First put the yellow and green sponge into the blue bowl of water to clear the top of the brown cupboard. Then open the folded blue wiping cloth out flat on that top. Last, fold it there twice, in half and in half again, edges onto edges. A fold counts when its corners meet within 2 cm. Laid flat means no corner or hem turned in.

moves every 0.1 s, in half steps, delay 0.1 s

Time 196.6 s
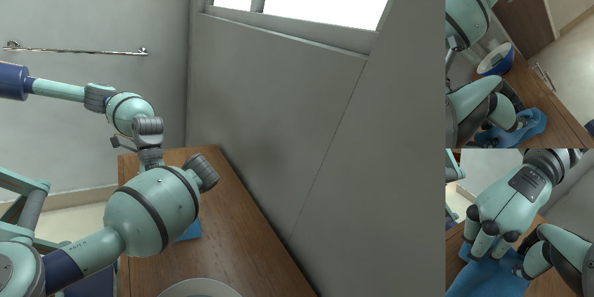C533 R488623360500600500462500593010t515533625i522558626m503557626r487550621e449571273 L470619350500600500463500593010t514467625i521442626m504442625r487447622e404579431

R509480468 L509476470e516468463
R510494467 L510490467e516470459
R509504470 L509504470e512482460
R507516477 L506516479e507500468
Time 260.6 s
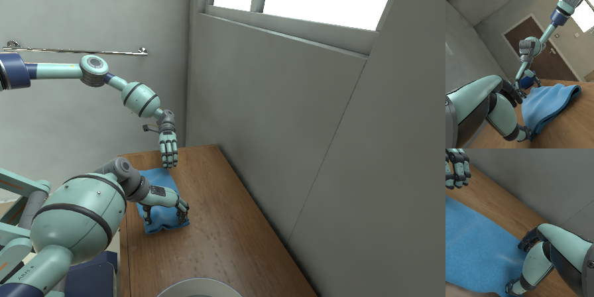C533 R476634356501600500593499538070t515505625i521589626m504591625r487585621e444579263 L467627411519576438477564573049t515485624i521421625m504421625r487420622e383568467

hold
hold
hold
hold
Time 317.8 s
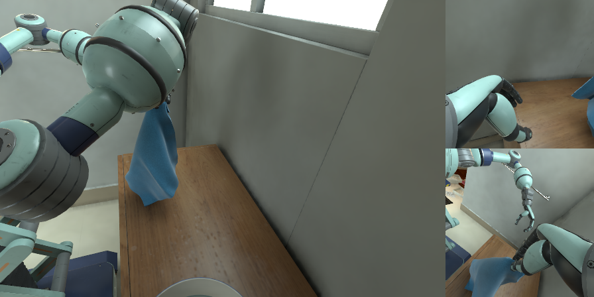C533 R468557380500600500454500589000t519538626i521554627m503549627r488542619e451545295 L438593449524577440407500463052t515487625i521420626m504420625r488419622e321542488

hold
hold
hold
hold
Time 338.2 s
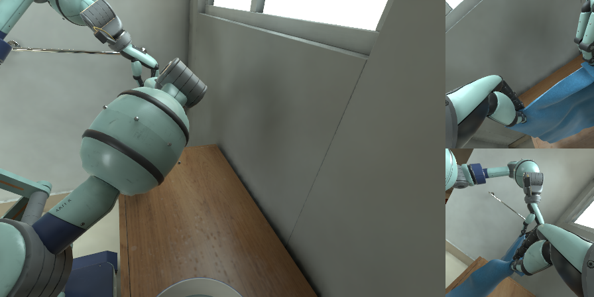C533 R467565377481591537458458581000t519539625i521556627m503550627r488542619e451566278 L451564418500600500407500462000t515460625i521448626m504451627r488453622e356501454

hold
hold
hold
hold
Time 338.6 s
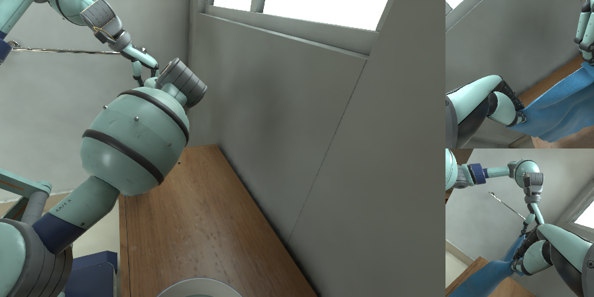C533 R467565377481591537458458581000t519539625i521556627m503550627r488542619e451566278 L451564418500600500407500462000t515460625i521448626m504451627r488453622e356501454

hold
hold
hold
hold
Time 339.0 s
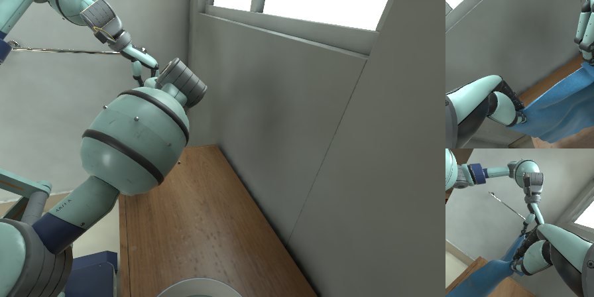C533 R467565377481591537458458581000t519539625i521556627m503550627r488542619e451566278 L451564418500600500407500462000t515460625i521448626m504451627r488453622e356501454

hold
hold
hold
hold
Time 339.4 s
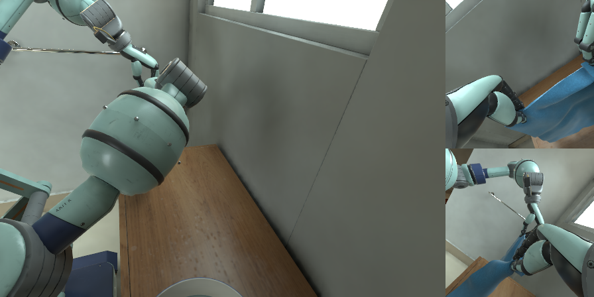C533 R467565377481591537458458581000t519539625i521556627m503550627r488542619e451566278 L451564418500600500407500462000t515460625i521448626m504451627r488453622e356501454

hold
hold
hold
hold
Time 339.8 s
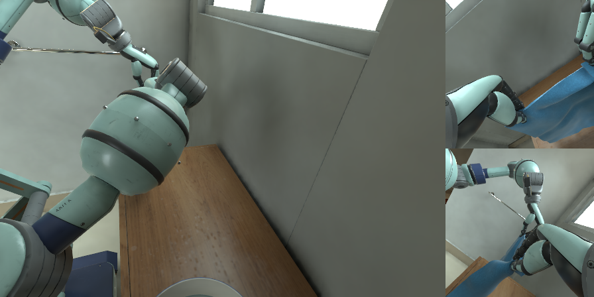C533 R467565377481591537458458581000t519539625i521556627m503550627r488542619e451566278 L451564418500600500407500462000t515460625i521448626m504451627r488453622e356501454

hold
hold
hold
hold
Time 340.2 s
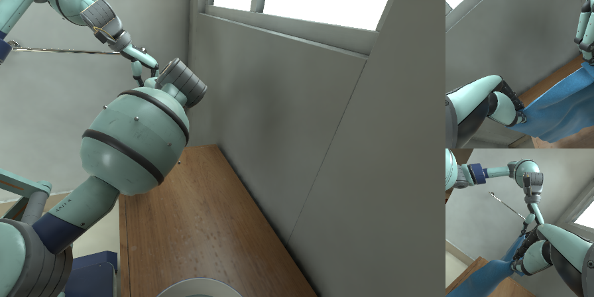C533 R467565377481591537458458581000t519539625i521556627m503550627r488542619e451566278 L451564418500600500407500462000t515460625i521448626m504451627r488453622e356501454

hold
hold
hold
hold
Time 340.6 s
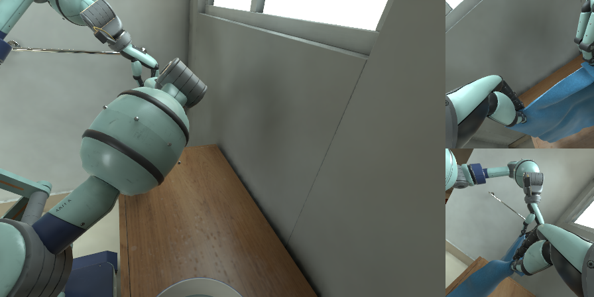C533 R467565377481591537458458581000t519539625i521556627m503550627r488542619e451566278 L451564418500600500407500462000t515460625i521448626m504451627r488453622e356501454

hold
hold
hold
hold
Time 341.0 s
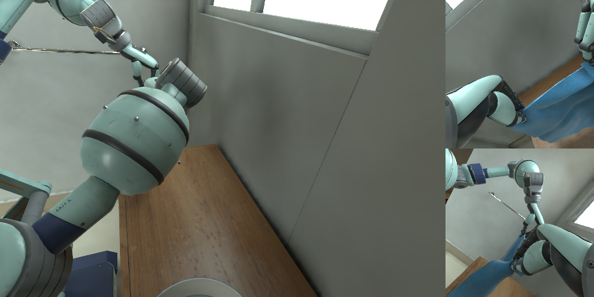C533 R467565377481591537458458581000t519539625i521556627m503550627r488542619e451566278 L451564418500600500407500462000t515460625i521448626m504451627r488453622e356501454

hold
hold
hold
hold
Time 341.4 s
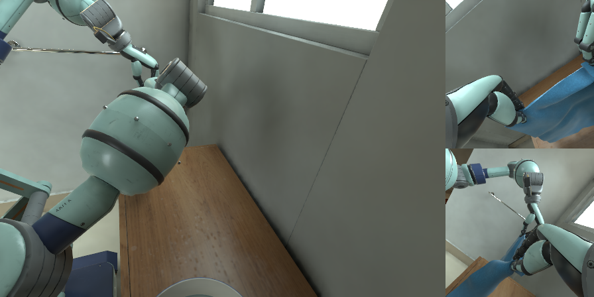C533 R467565377481591537458458581000t519539625i521556627m503550627r488542619e451566278 L451564418500600500407500462000t515460625i521448626m504451627r488453622e356501454

hold
hold
hold
hold
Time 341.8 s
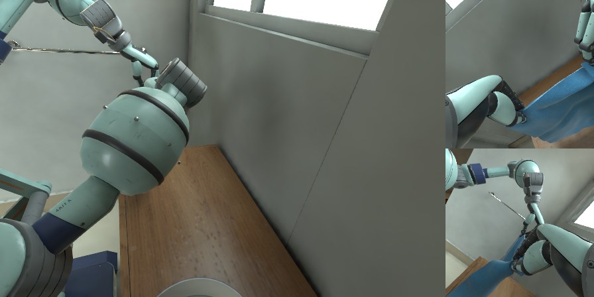C533 R467565377481591537458458581000t519539625i521556627m503550627r488542619e451566278 L451564418500600500407500462000t515460625i521448626m504451627r488453622e356501454

hold
hold
hold
hold
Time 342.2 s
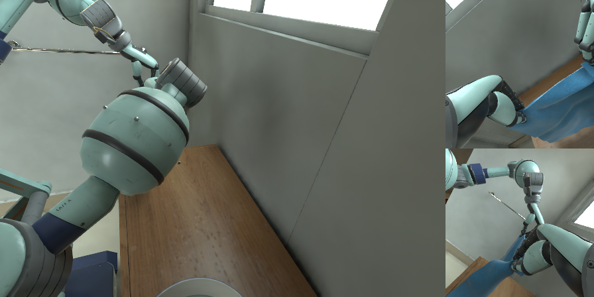C533 R467565377481591537458458581000t519539625i521556627m503550627r488542619e451566278 L451564418500600500407500462000t515460625i521448626m504451627r488453622e356501454

hold
hold
hold
R499514503508504504500 L501494496505500503500
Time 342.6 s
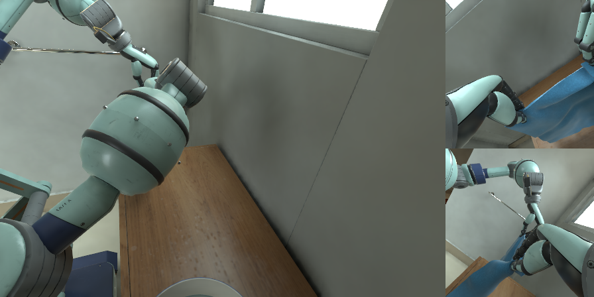C533 R467565377481591537458458581000t519539625i521556627m503550627r488542619e451566278 L451564418500600500407500462000t515460625i521448626m504451627r488453622e356501454

R498532507514506506500 L504490492513500506500
R501548510520508508500 L506486487520500508500
R502554512525508511500 L510484484524500509500
R499558515525508511500 L510482484526500510500
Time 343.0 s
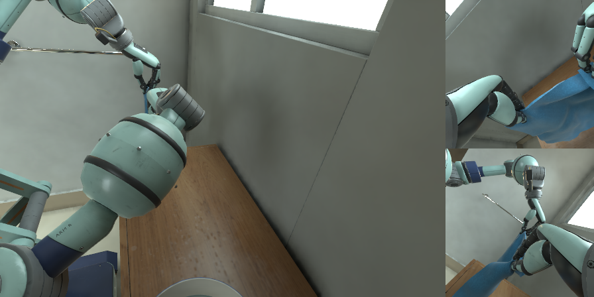C533 R467572380478585547464448577000t519539625i521556627m503550627r488542619e450573276 L453562417496599510407500462000t515460625i521448626m504451627r488453622e359499449

R498554520525510511500e489562504 L510480486529500512500
R497548522524510509500 L512480486531500511500
R497546524521510508500 L512480484531500511500e558516452
R493542525521508508500 L510482484526500510500e559526468
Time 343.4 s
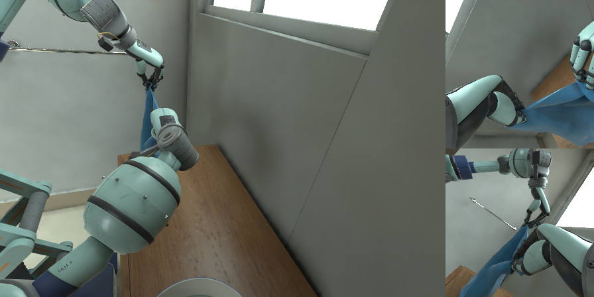C533 R467583385476574563474432569000t519540625i521556627m503550627r488542619e446586273 L455558415487594531407500462000t515460625i521448626m504451627r488453622e366496437

R493540530521508508500 L509486489524500509500e557530475
R494532527516508505500 L506488492519500507500e548528478
R495522518512506505500 L502492493512500505500e537526486
R496510508507504502500 L499494496507500502500
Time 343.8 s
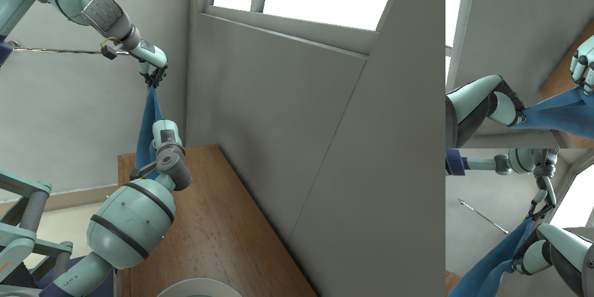C533 R466590391476564573481423561000t519540625i521556627m503550627r488542619e443597275 L457555413482587545407500462000t515460625i521448626m504451627r488453622e374499432

hold
hold
hold
L497498499
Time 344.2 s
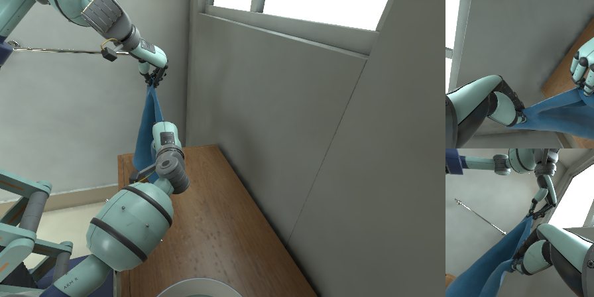C533 R466591392477562575482421559000t519540625i521557627m502550627r488542619e442600275 L457555413481586547407500462000t515460625i521448626m504451627r488453622e375500431

hold
hold
hold
R497500497t502540478i497472487m503485491r501500500
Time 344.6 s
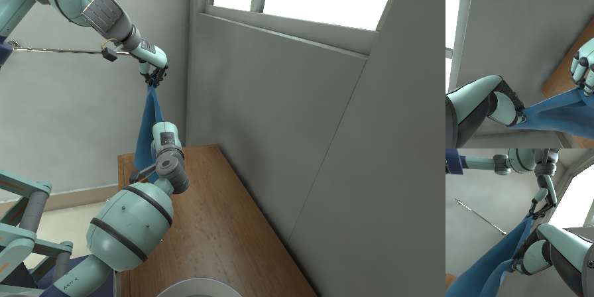C533 R466591392477562575482421559000t519540625i521557627m502550627r488542619e442600275 L458555413481586547407500462000t515460625i521448626m504451627r488453622e375500431

R498500494t500525488i499484493m502496495r499510502
R499498492t497496498i499507499m501514498r498521503
R499498492t496477500i499518499m501524500r498532503
R499498492t495474500i498520498m501518499r500522501
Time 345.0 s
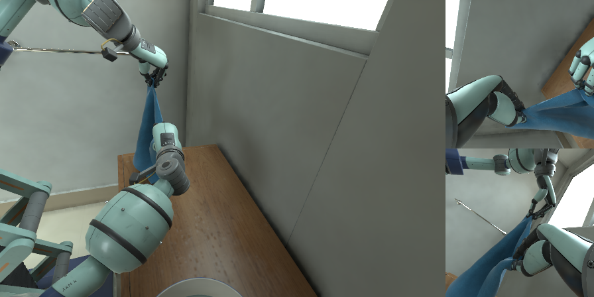C533 R467591391477562575482422559005t518539624i522560626m504559626r487557622e442600275 L458555413481586547407500462000t515460625i521448626m504451627r488453622e375500431

R499498492t498479500i499516499m501515499r502511499
R499496492t500493499i500506499m500506498r501505499
R501496491501500502500m500503500
R507498481496500508500t500501500i500499500
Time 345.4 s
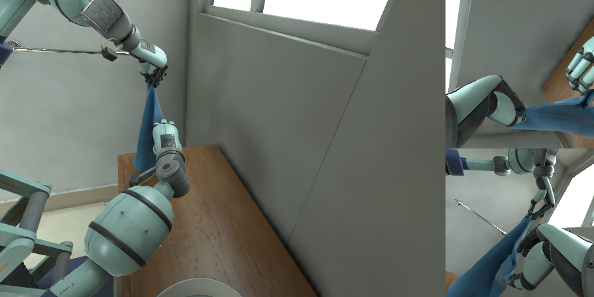C533 R467591389477562575482421559047t515516624i521578625m504577625r488576622e441600274 L458555413481586547407500462000t515460625i521448626m504451627r488453622e375500431

R511500469492502513500
R518500452485502519500
R523500440481502525500
R524502438479502528500e508468485
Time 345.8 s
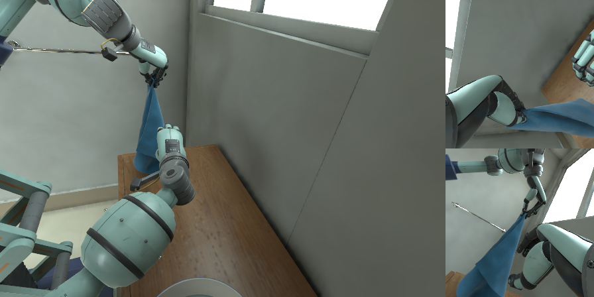C533 R470592382470565570491425565046t515517624i521577625m504577626r487577622e441598270 L458555413481586547407500462000t515460625i521448626m504451627r488453622e375500431

R522504445479504528500
R515502462484510528500
R508504474488518529500
R505504482493522530500
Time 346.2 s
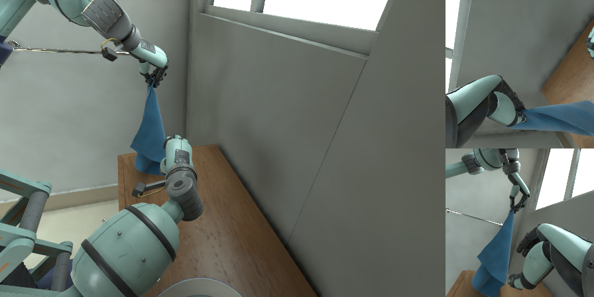C533 R474593372460566564510434575046t515517624i521577625m504577626r487577622e441592263 L458555413481586547407500462000t515460625i521448626m504451627r488453622e375500431

R503502484494524527500
R502502487494524527500
R502502487494524527500
R500502487494524527500
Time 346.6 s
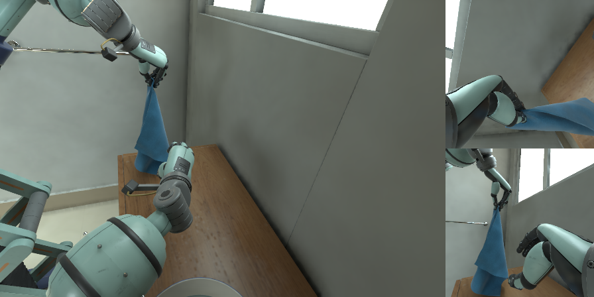C533 R476594369458561567536443574046t515517624i521577625m504577626r487577622e437590256 L458555413481586547407500462000t515460625i521448626m504451627r488453622e375500431

R500502487494524527500
R501502489494524527500
R503502489496524527500
R502504487496522527500
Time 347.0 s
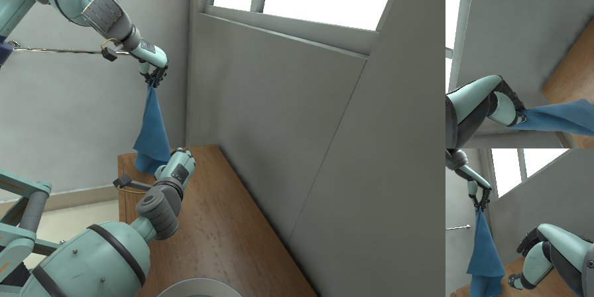C533 R477594367459555572559456567046t515517624i521577625m504577626r487577622e434587249 L458555413481586547407500462000t515460625i521448626m504451627r488453622e375500431

R500504487494522527500e501472491
R499502490494524527500
R501500489493524525500
R501504489492524528500
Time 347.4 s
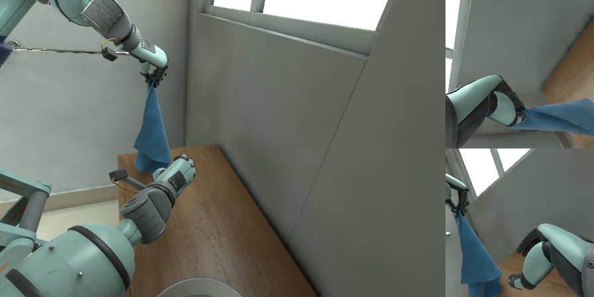C533 R477595364461550577577472557045t515517624i521577625m504577626r487577622e432580244 L458555413481586547407500462000t515460625i521448626m504451627r488453622e375500431

R501502489492522528500
R499502490494522527500
R499500490495522525500
R498500492495518518500
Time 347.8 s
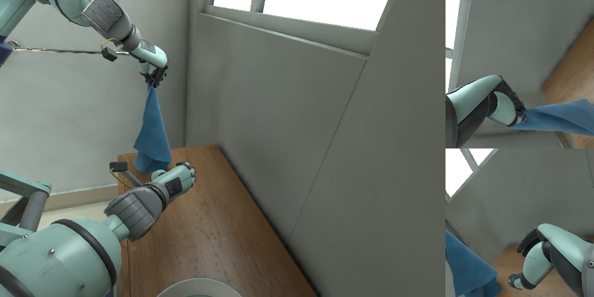C533 R478596362464546581589492544045t515517624i521577625m504577626r487577622e431571241 L458555413481586547407500462000t515460625i521448626m504451627r488453622e375500431

R496498495496512514500
hold
hold
R496498501
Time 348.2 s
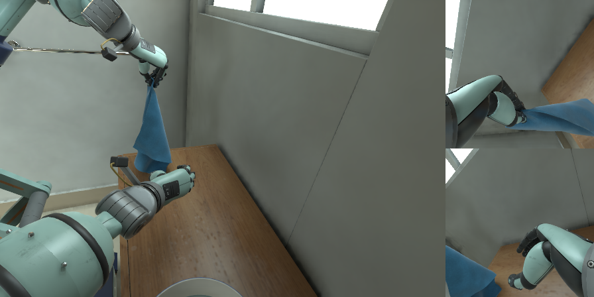C533 R478596361466545583593500538045t515517624i521577625m504577626r487577622e430566240 L458555413481586547407500462000t515460625i521448626m504451627r488453622e375500431

hold
hold
hold
hold
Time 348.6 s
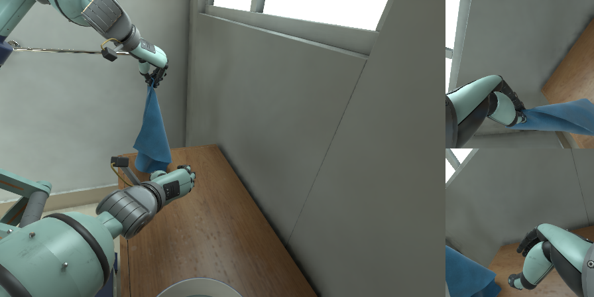C533 R479596361466545583592500538045t515517624i521577625m504577626r487577622e430566240 L458555413481586547407500462000t515460625i521448626m504451627r488453622e375500431

hold
hold
hold
hold
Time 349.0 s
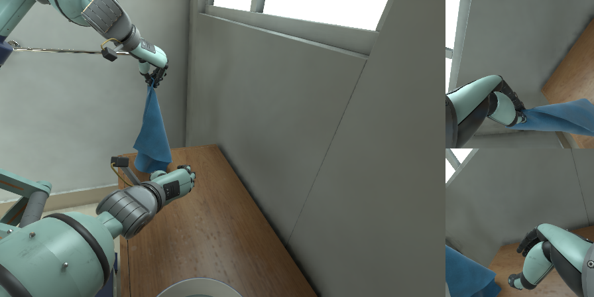C533 R479596361466545583592500538045t515517624i521577625m504577626r487577622e430566240 L458555413481586547407500462000t515460625i521448626m504451627r488453622e375500431

hold
hold
hold
L498496501498492501500
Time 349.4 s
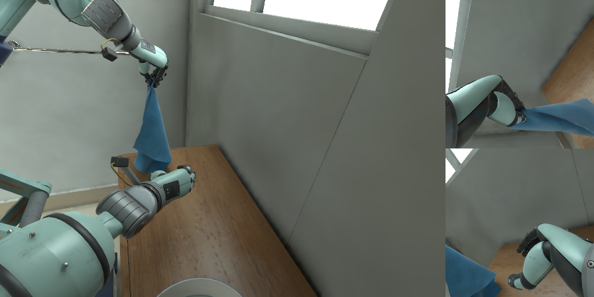C533 R479596361466545583592500538045t515517624i521577625m504577626r487577622e430566240 L458555413481586547407500462000t515460625i521448626m504451627r488453622e375500431

L499492503497484499500
L501488504497474499500
L502486506497468499500
L502486506499464498500
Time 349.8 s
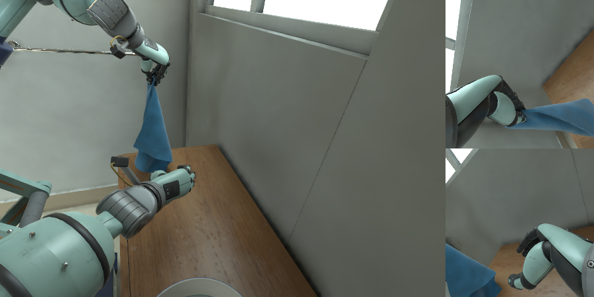C533 R478596361466545583592500538045t515517624i521577625m504577626r487577622e430566240 L458553414475587542414500450000t515460625i521449626m504451627r488453622e377500428

L500490506499464498500t506459477i498524488
L500492506499464496500
L500494506498464494500
L500496506498464494500
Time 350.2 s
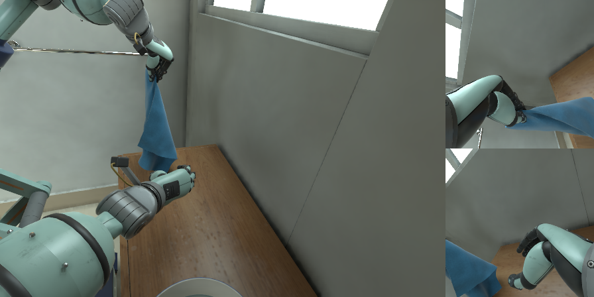C533 R479596361466545583592500538045t515517624i521577625m504577626r487577622e430566240 L459551415467589533430500429000t515460625i521449626m503451627r488453622e381502423

L498498507498464494500e544544486
L497498505498464494500
L498500507498464494500e548554491
L497500505498466494500
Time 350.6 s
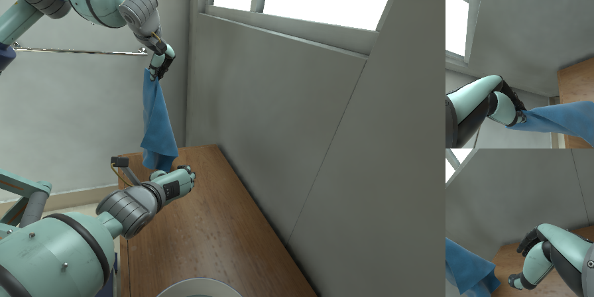C533 R479596361466545583592500538045t515517624i521577625m504577626r487577622e430566240 L459551416463591522451501413000t515460625i521449626m503451627r488453622e386507420

L498504507497464497500
L496504506499464496500e533532458
L494506506499464496500m502514491e526524450
L494506506498464494500e525524446
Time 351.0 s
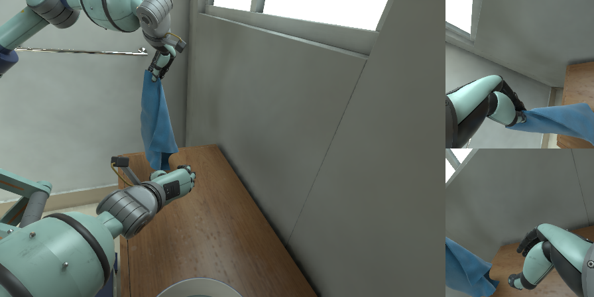C533 R479596362466545583592500538045t515517624i521577625m504577626r487577622e430566240 L459552417462592510476501403000t514459625i521449626m503451627r488453622e391512418

L494510506500464494500e530532448
L494518506500466494500e531538454
L493522504501470496500e533542464
L492516502501480496500e531540478
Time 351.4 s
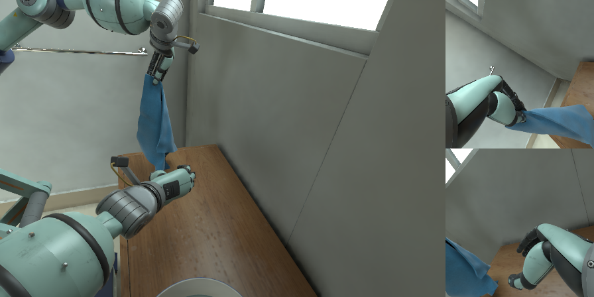C533 R479596361466545583592500538045t515517624i521577625m504577626r487577622e430566240 L459555418464593499502500400000t514459625i521449626m503451627r488453622e392512409

L492508501501490497500
hold
L492502501500498500500
L492502501
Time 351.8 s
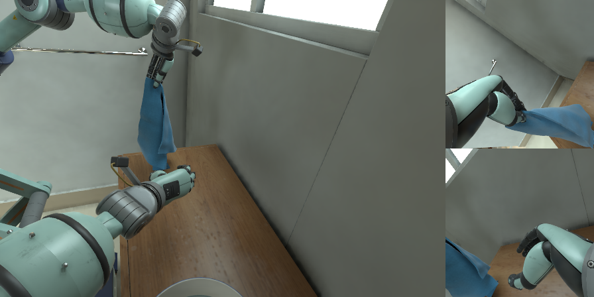C533 R478596361466545583592500538045t515517624i521577625m504577626r487577622e430566240 L459557418466594498508500400000t514459625i521449626m503451627r488453622e393513406

hold
hold
hold
hold
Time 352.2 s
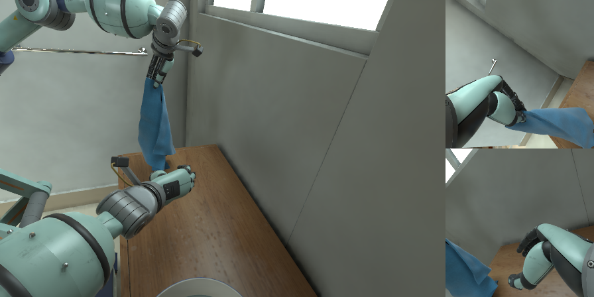C533 R479596361466545583592500538045t515517624i521577625m504577626r487577622e430566240 L459557418465594497509500400000t514459625i521449626m503451627r488453622e393513406

L492500502
hold
L492500501
hold
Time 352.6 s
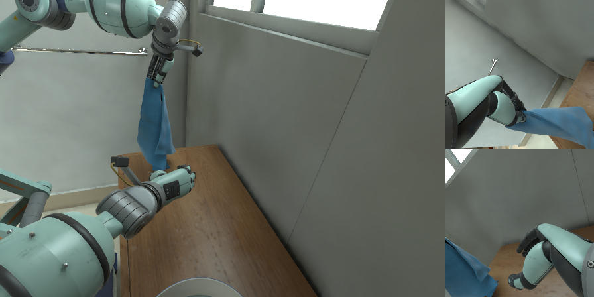C533 R479596361466545583592500538045t515517624i521577625m504577626r487577622e430566240 L459557418465594497509500400000t514459625i521449626m503451627r488453622e393513406

hold
hold
hold
hold
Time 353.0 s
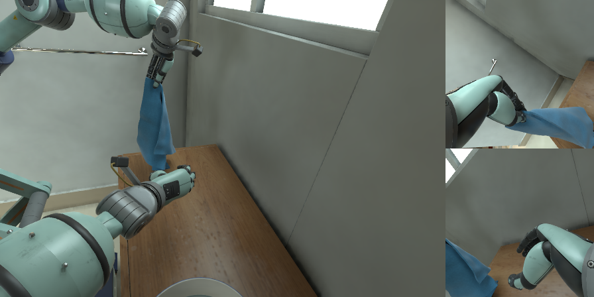C533 R478596361466545583592500538045t515517624i521577625m504577626r487577622e430566240 L459557418465594497509500400000t514459625i521449626m503451627r488453622e393513406

hold
hold
hold
hold
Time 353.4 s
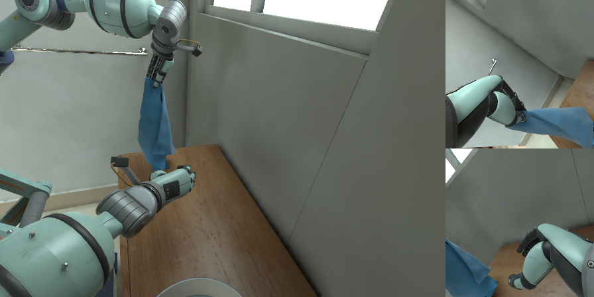C533 R479596361466545583592500538045t515517624i521577625m504577626r487577622e430566240 L459557418465594497509500400000t514459625i521449626m503451627r488453622e393513406

hold
hold
hold
hold
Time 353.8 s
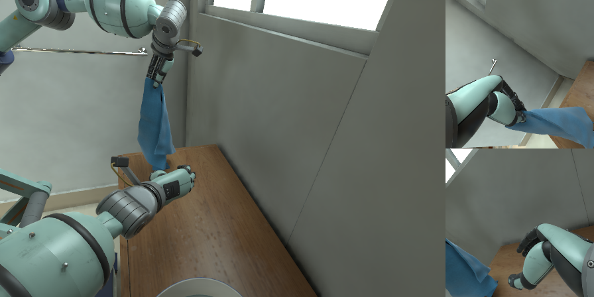C533 R479596361466545583592500538045t515517624i521577625m504577626r487577622e430566240 L459557418465594497509500400000t514459625i521449626m503451627r488453622e393513406

hold
hold
hold
hold
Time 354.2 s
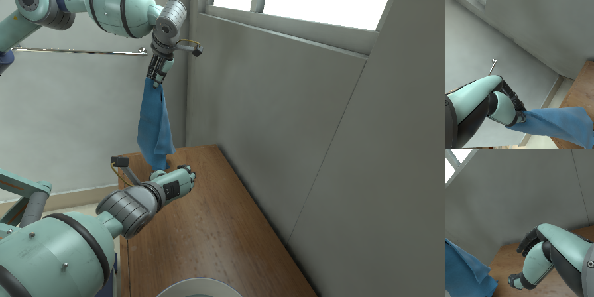C533 R479596361466545583592500538045t515517624i521577625m504577626r487577622e430566240 L459557418465594497509500400000t514459625i521449626m503451627r488453622e393513406

hold
hold
hold
R489500506498504501500
